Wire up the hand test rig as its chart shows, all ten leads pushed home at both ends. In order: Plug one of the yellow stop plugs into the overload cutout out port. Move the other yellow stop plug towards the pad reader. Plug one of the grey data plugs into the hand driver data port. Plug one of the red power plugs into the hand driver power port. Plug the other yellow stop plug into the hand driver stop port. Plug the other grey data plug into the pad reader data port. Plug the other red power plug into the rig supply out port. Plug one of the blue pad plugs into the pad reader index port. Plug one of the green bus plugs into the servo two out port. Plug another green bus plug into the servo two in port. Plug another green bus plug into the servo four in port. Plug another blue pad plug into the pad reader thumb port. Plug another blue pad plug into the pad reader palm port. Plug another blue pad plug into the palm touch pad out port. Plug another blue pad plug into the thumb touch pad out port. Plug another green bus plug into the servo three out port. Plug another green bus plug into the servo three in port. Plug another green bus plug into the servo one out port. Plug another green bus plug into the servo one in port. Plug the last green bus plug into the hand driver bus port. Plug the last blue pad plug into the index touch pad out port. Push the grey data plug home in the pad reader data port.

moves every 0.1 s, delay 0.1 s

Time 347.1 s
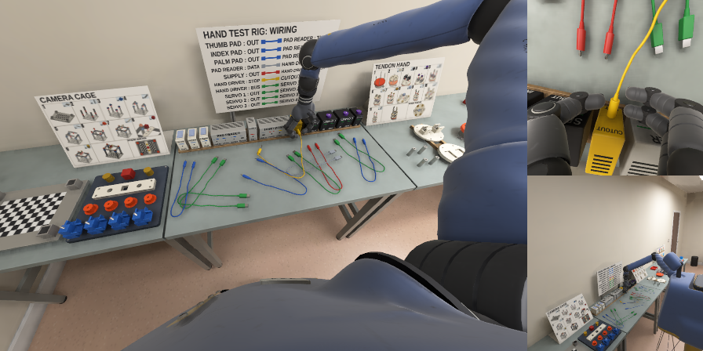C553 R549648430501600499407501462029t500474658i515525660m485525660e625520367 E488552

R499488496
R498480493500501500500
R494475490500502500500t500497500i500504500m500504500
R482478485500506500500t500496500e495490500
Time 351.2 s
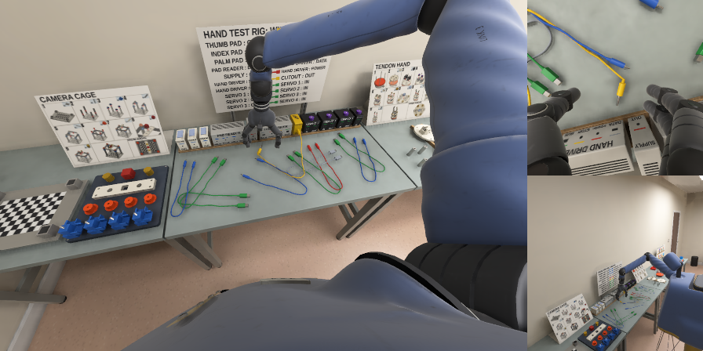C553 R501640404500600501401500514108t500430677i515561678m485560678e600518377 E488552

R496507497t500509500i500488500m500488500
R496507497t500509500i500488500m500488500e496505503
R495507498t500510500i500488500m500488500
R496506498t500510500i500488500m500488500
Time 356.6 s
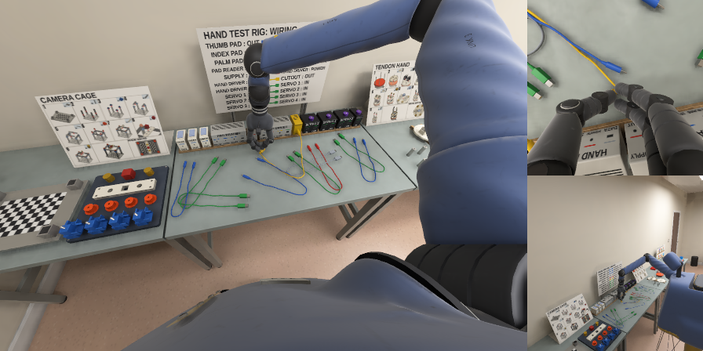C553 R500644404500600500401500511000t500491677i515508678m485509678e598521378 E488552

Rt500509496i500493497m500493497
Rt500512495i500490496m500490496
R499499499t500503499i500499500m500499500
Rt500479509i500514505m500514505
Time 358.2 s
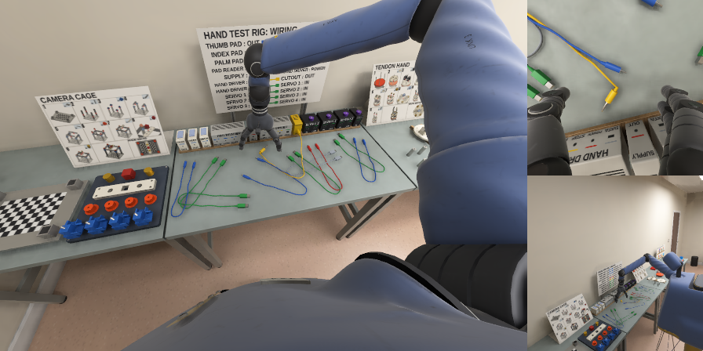C553 R500644404500600500401500515151t500412677i515586678m485586678e599521378 E488552

R500503500501506499500t500511500i500488500m500489500
R500504500500507499500t500509500i500489500m500489500
R500503500500507500500t500506500i500489500m500489500
R500503500500507500500t500505500i500489500m500489500
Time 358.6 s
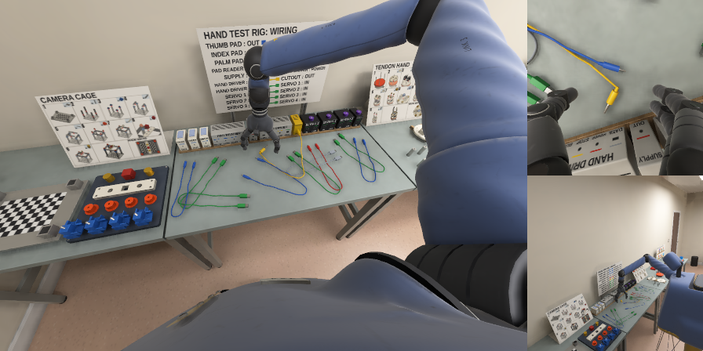C553 R500647404500600500403500525121t500426677i515570678m485570679e599524379 E488552

R501503500500506500500t500506500i500489500m500489500
R500503500500506500500t500507500i500489500m500489500e500503501
R500503500500507500500t500508500i500489500m500489500
R500503500501507500500t500508500i500489500m500489500
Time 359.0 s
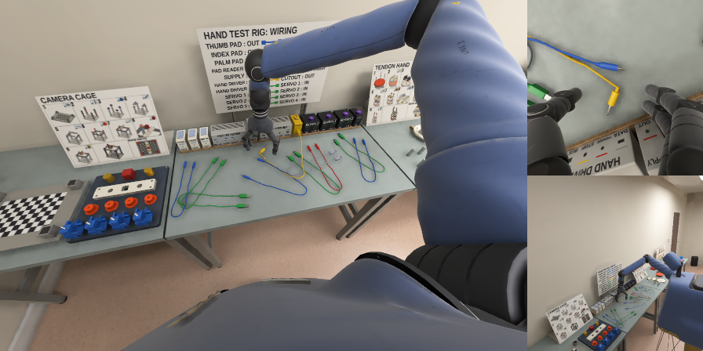C553 R500649405500600500406500534102t500433677i515557678m485558678e598525379 E488552

R501503500501506500500t500509499i500488496m500489497
R500503499500506500500t500509499i500488491m500488492
R500503499500505500500t500509500i500488485m500488487
R500501500500504500500t500509500i500488486m500488485
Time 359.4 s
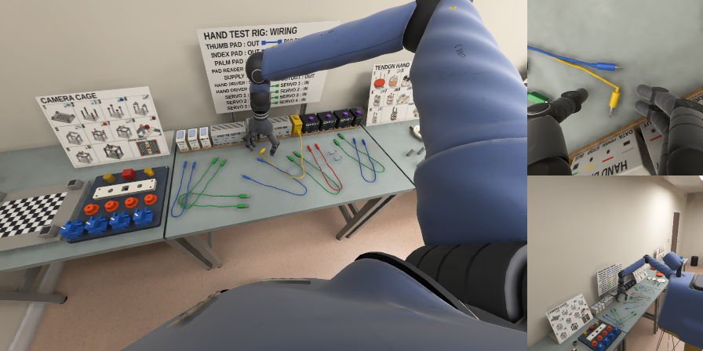C553 R501651405500600500410500543075t500444676i515541672m485542673e599527380 E488552

R499499500t500512493i500489491m500489490
R499499499500501500500t500512488i500490496m500490495
Rt500512484i500494499m500491499
Rt500511489i500495500
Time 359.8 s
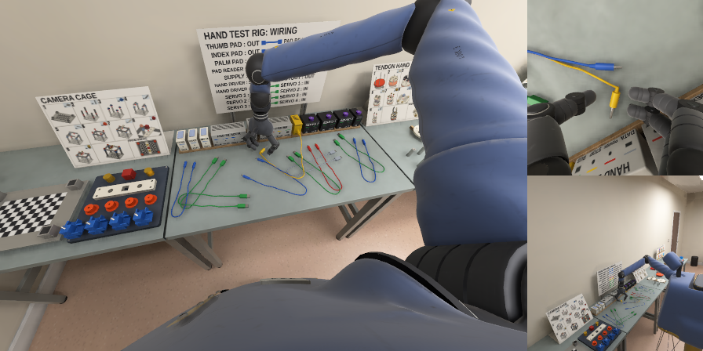C553 R501651405500600500411500546046t500459668i515528660m485529661e599528380 E488552

Rt500509494i500495500m500495500
Rt500507498i500495500m500496500
Rt500505500
Rt500504500
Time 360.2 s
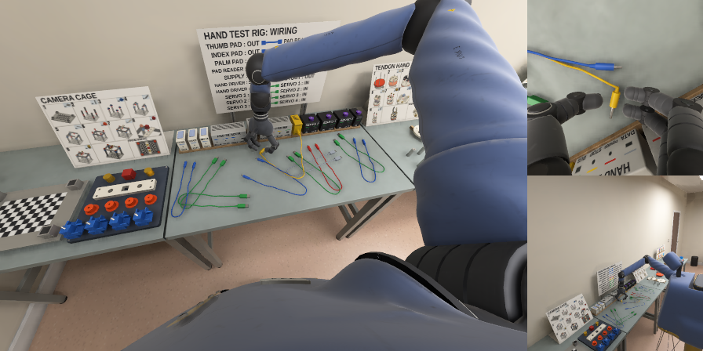C553 R501651405500600500411500546028t500471659i515522660m485522660e599528380 E488552

R499499499
R499502499t500504499i500498499m500498499
R500505498t500501500i500499500m500499500
R500505498t500503499i500498499m500498499
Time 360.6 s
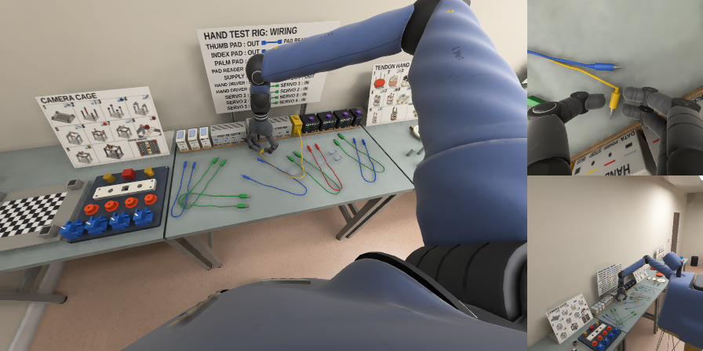C553 R501652405500600500411500546023t500475658i515520660m485521660e599528380 E488552

R500504499t500502500i500501500m500501500
R499504499
R499505499
R499504498
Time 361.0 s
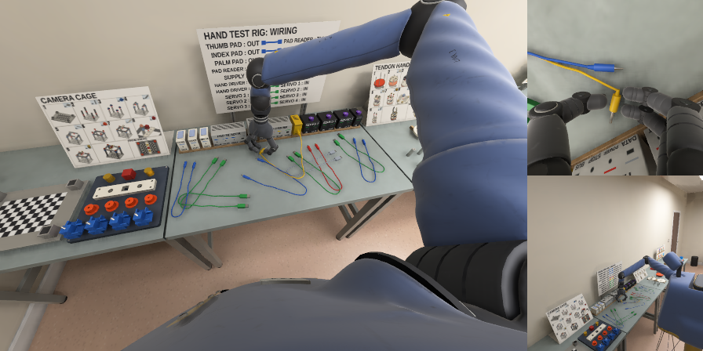C553 R501655405500600500411500546021t500477658i515521660m485521660e599530380 E488552

R500503498
R500503499
R499502499
R498501499
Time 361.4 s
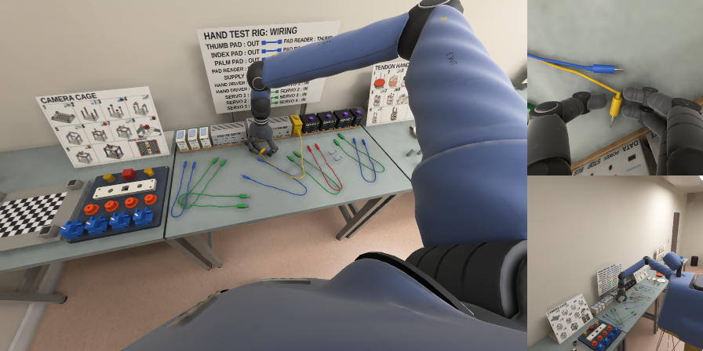C553 R501657405500600500411500546022t500477658i515521660m485521660e599531380 E488552

R499501499
R499501499
R500500500
R500501500e497499500
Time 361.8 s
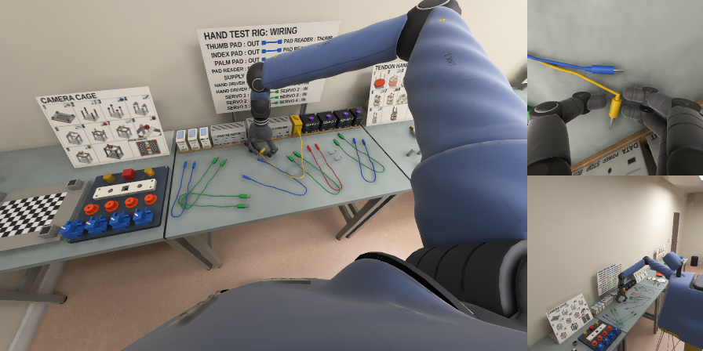C553 R501658405500600500411500546021t500477658i515521660m485521660e598532381 E488552

R500502499
R499498499t500500501e501505501
Ri500501501
hold
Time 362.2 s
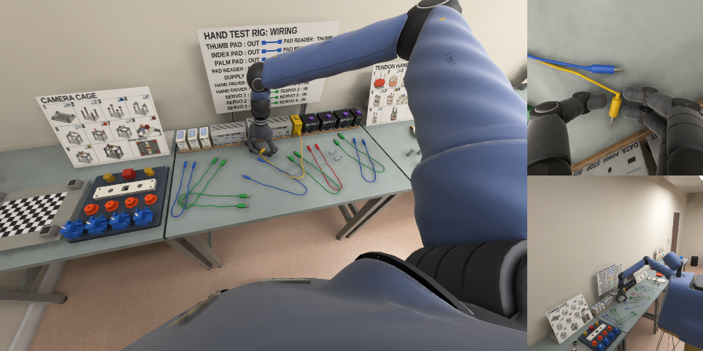C553 R501658405500600500411500546021t500477658i515521659m485521660e598532381 E488552

hold
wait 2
R500499499t500505500i500495500m500495500
hold
R500500499i500495500m500495500
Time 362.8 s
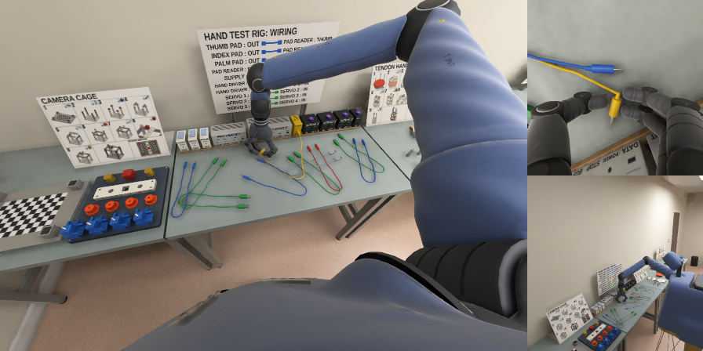C553 R501658405500600500411500546017t500480659i515519660m485519660e598533381 E488552

Rt500503500i500495500m500495500
Rt500503500i500495500m500495500
Rt500498500i500495500m500499500
Rt500500499i500500499
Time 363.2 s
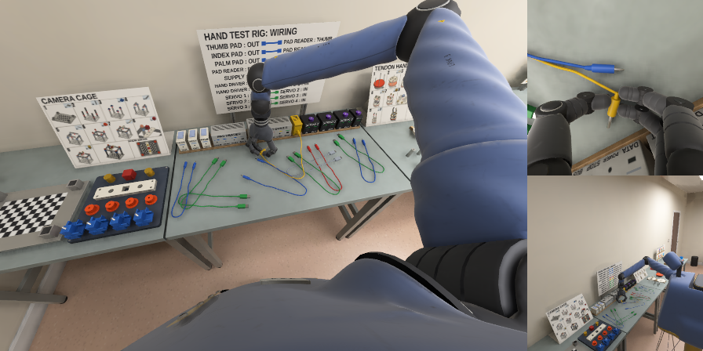C553 R501658405500600500411500546009t500483659i515514660m485514660e599533381 E488552

Rt500504498i500497498m500497498
Rt500507497i500496498m500495498
R499499499
hold
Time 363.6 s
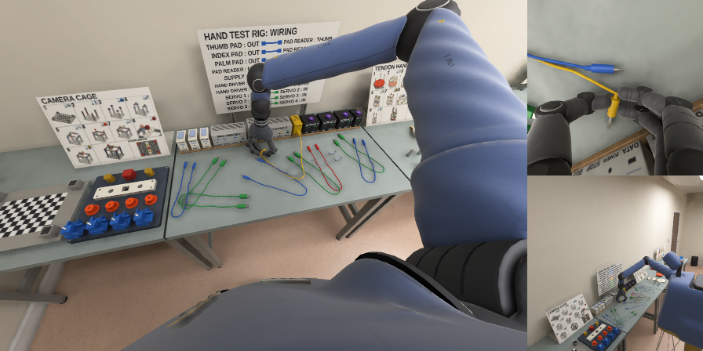C553 R501658405500600500411500546007t500483658i515513659m485514659e598533381 E488552

Rm500495498
hold
hold
hold
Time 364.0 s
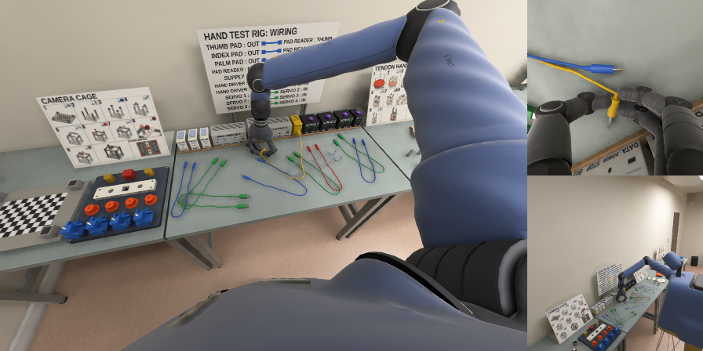C553 R501658405500600500411500546007t500483658i515513659m485513659e598533381 E488552

hold
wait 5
R499496498500498499500
R498493498500497499500t500507496i500494497m500494497
R497489497500494500500t500508496m500493497
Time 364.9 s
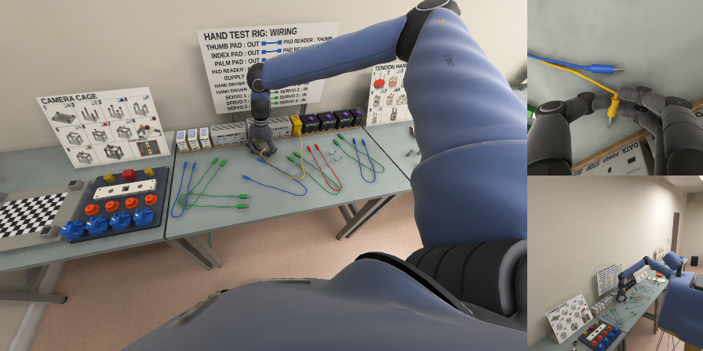C553 R501658405500600500410500544007t500483658i515513660m485513660e598532381 E488552

R497485496500491500500
R495486497500489500500i500494497
R492491497500486500500
R489495497500485499500
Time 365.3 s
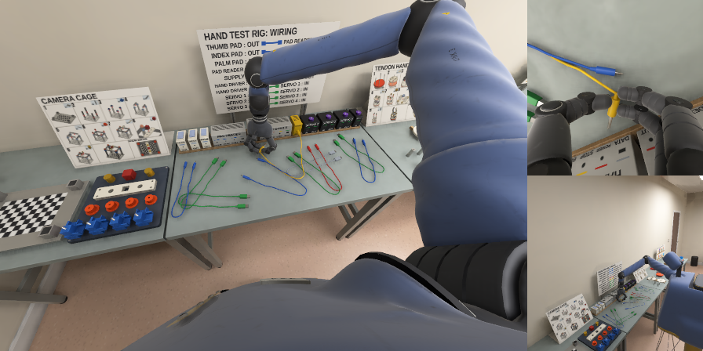C553 R499653404500600500406500533007t500484658i515513659m485513660e597529380 E488552

R487498498500484499500
R487498498500483500500e487496502
R487498497500484500500
R486497497500484500500
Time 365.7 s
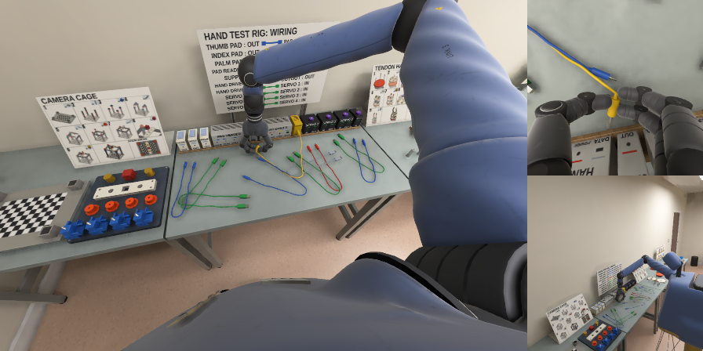C553 R495652404501600500400501509006t500484658i515513659m485513660e592526381 E488552

R486498498500483500500
R487499498500483500500
R487499497500484500500
R487498498500484500500e488496501
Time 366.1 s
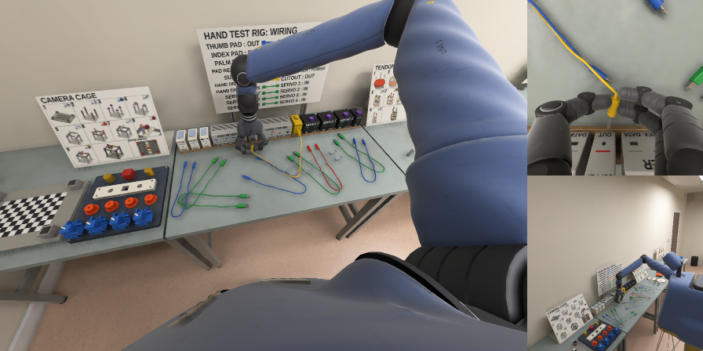C553 R489651403501600500401501483006t500484658i515513659m485513660e586525382 E488552

R487498498500484500500
R487498497500484500500
R487498498501484500500
R488502498501484500500
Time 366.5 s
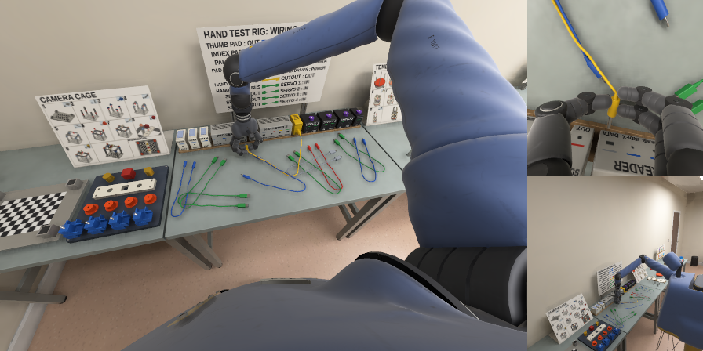C553 R484650402501600500409501459006t500484658i515513659m485513660e581522383 E488552

R490506498500485500500e489501502
R493509498500488500500
R495511498500491500500
R496510498500494500500
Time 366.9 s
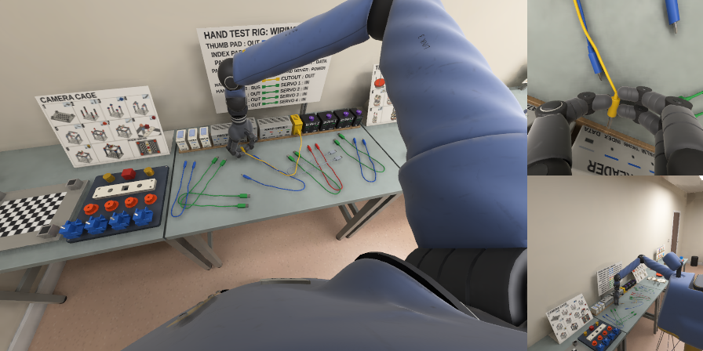C553 R479654402501600500421501439006t500484658i515513659m485513660e575523384 E488552

R498505499500496501500
R499501499
hold
R499499499
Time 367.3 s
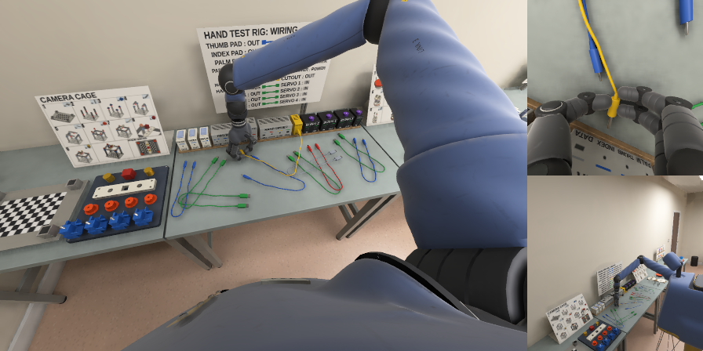C553 R479657402500600500424500435006t500484658i515513659m485513660e575524384 E488552

hold
hold
hold
hold
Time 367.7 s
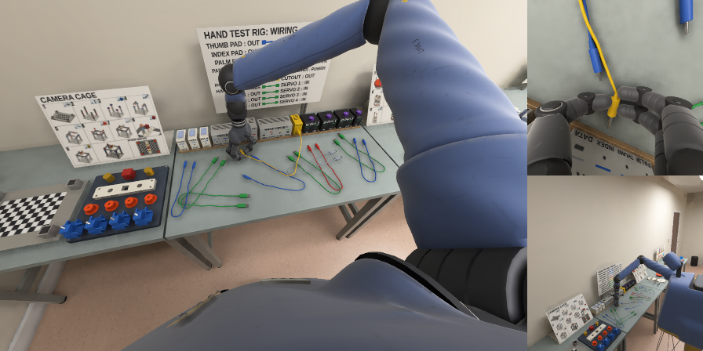C553 R479657402500600500424500435006t500484658i515513659m485513660e575524384 E488552

hold
hold
Rt500504498i500498498m500497498
Rt500499500i500503500m500502500
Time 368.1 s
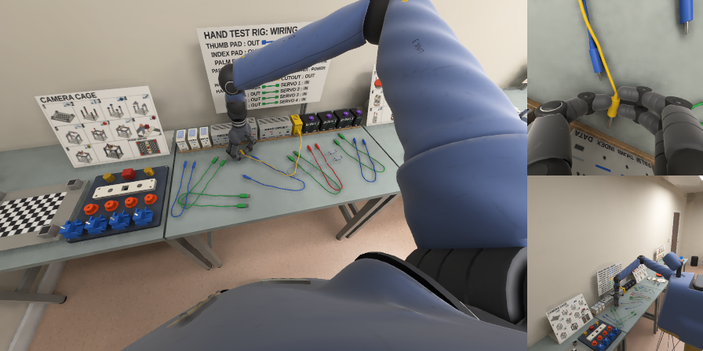C553 R479657402500600500424500435006t500484658i515513659m485513660e575524384 E488552

Rt500496501i500506501m500505501
Rt500496501i500506501m500505500
Rt500496501m500504500
Rt500499500i500501500m500502500
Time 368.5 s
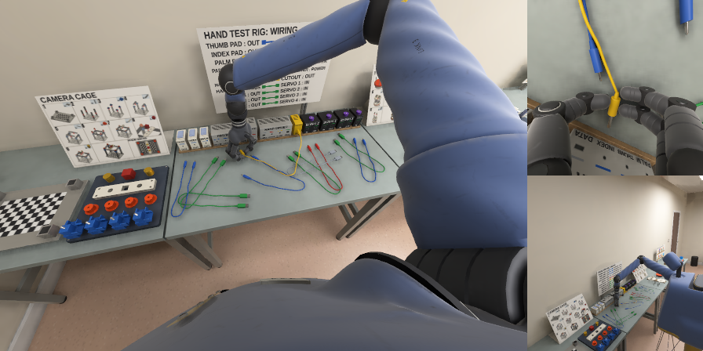C553 R479657402500600500424500435014t500481659i515518660m485517660e575524384 E488552

hold
Rt500497500i500503500m500503500
hold
hold
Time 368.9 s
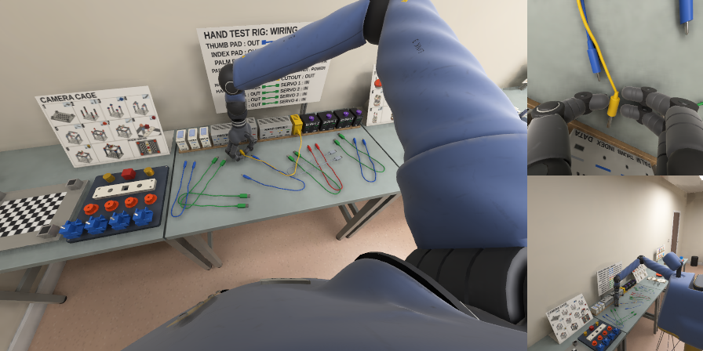C553 R479657402500600500424500435018t500479659i515520660m485520660e575524384 E488552

hold
hold
hold
R499497499
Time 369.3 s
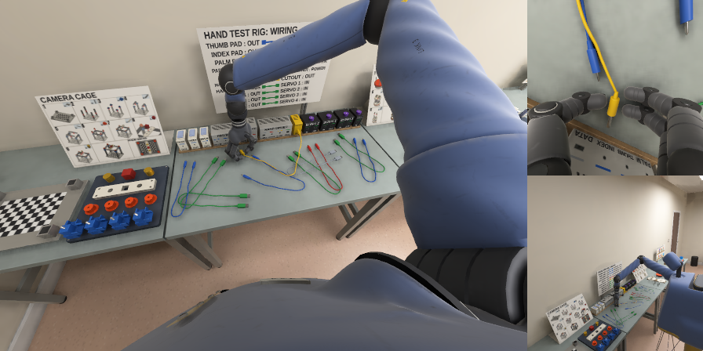C553 R479657402500600500424500435023t500476659i515522660m485522660e575524384 E488552

R500493499
R500486499
R500476499500500499500
R501470499500501499500t500499500i500501500m500501500e502482496
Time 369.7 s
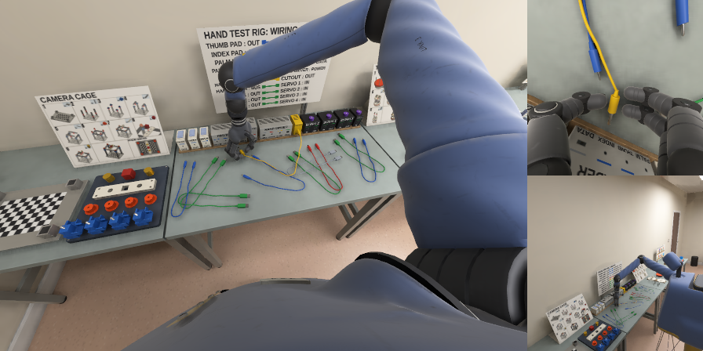C553 R479653402500600500424500435023t500476659i515522660m485522660e576521383 E488552

R506471499500504500500
R510477500500506500500t500499500
R507488500
R501496499
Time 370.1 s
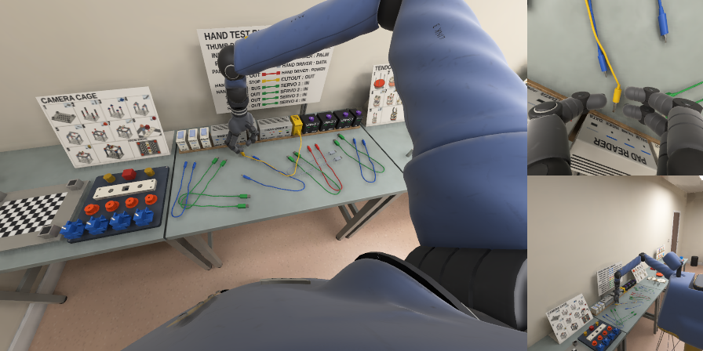C553 R482643402500600501421501439025t500476659i515523661m485523660e580516381 E488552

hold
hold
R511497500500507500500t500498500i500502500m500502500
R522495501500514500500t500496500i500504500m500504500
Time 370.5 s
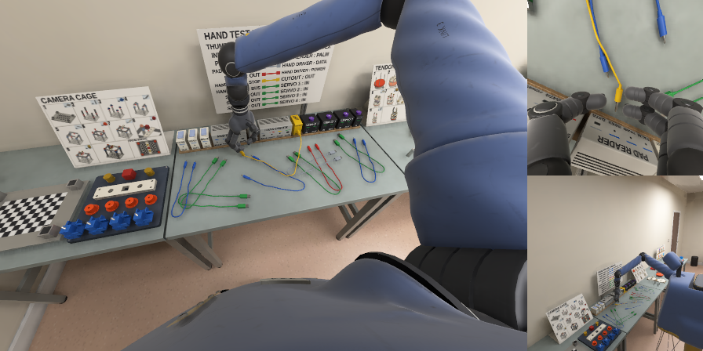C553 R482643402500600500420501439025t500476659i515523661m485523660e580516381 E488552

R528495501500516500500e526501495
R528496501500516500500t500497500m500503500
R527496501500516500500t500497500i500503500m500503500
R527496501500516499500
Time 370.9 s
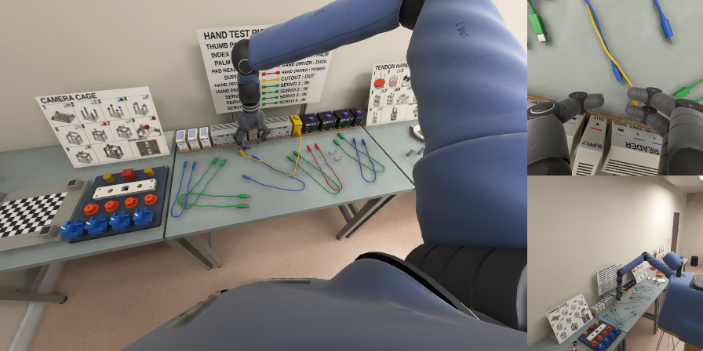C553 R493641403500600500409500459032t500472659i515527661m485527660e591516379 E488552

R528497502500516499500t500497500i500503499m500503499
R528498502500516500500t500497500i500503499e526503493
R528497501500516500500t500497500i500503500m500503500
R528496501500516499500t500497500i500503500m500503500
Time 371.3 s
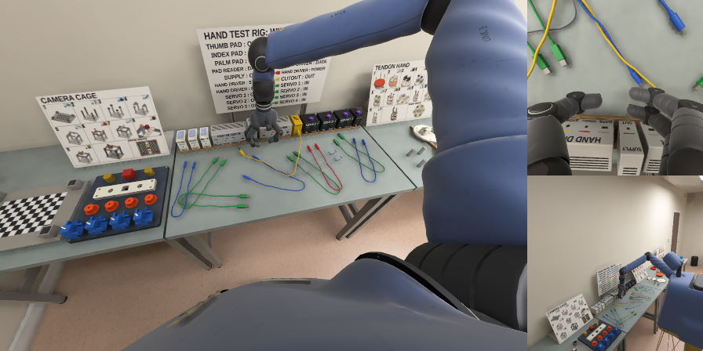C553 R506640404500600500401500483039t500468658i515530660m485530660e603517376 E488552

R528496502500516499500t500497500i500503500m500503500
R528496502500516500500t500497500i500503500m500503500
R527496502500516500500t500497502i500503502m500503502
R527497502500516499500t500497504i500504505m500504505e522502490
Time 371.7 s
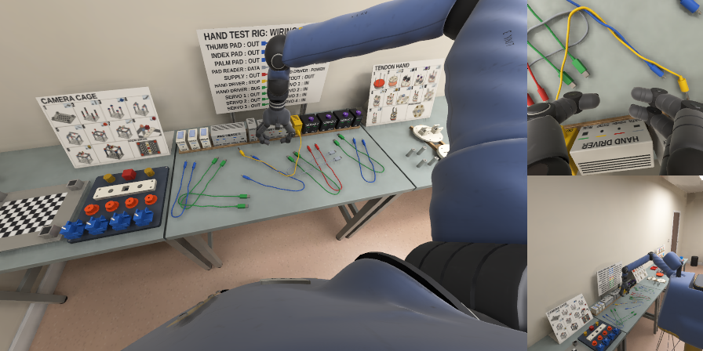C553 R518639406500600500400500508046t500465658i515533660m485533660e615519372 E488552

R527497502500516499500t500497504i500503504e520496489
R527496502500516500500i500503505m500504505e518488487
R526495501501516500500t500498503i500502503m500502503
R526495500501516500500t500498504i500503504m500503504
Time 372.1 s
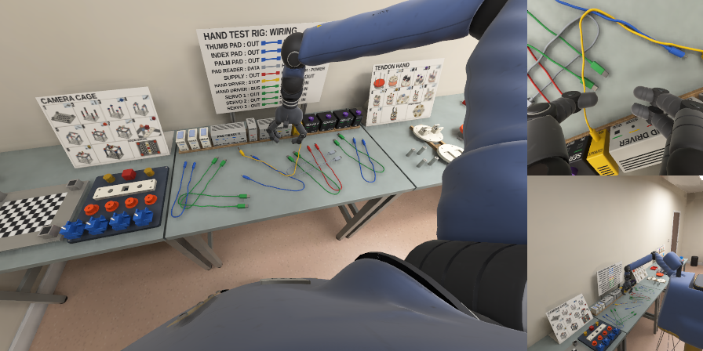C553 R530639407500600500405500532054t500461663i515538665m485538665e624516366 E488552

R527496501500516499500t500498504i500502503m500502503e521503488
R528497503500516499500t500497503i500502504m500502504
R527496502500516500500t500496504i500502503m500502503
R528495501500516500500t500497504i500502504m500502504
